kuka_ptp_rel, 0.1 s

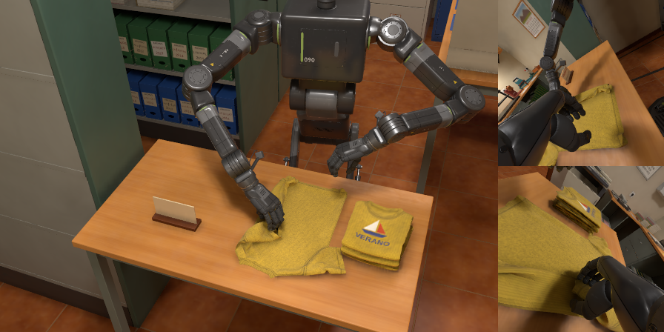R joints 77 31 -109 72 116 -31 -45, 525 -102 30, 0 0 -100, 37 93 0, 39, tips 15 20 124, 21 74 125, 4 74 125, -13 75 122, -27 76 109. L joints 41 52 -53 114 88 -57 -35, 375 109 140, 2 -18 -98, -17 97 -18, 30, tips 15 -24 124, 21 -69 125, 4 -69 125, -13 -69 122, -27 -71 109. Torso joints 360. Base. Camera 1717 157 1260, -75 -20 -64, -22 98 -5

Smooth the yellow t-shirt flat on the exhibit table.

R: GRIP(32.2)
R: SET_thumb({thumb_x 0.0, thumb_y 3.0, thumb_z 0.0})
R: SET_index({index_x 0.0, index_y -3.0, index_z 0.0})
R: SET_middle({middle_x 0.0, middle_y -2.0, middle_z 0.0})
R: SET_ring({ring_x 0.0, ring_y -2.0, ring_z 0.0})
R: SET_little({little_x 0.0, little_y -3.0, little_z 0.0})
L: GRIP(29.7)
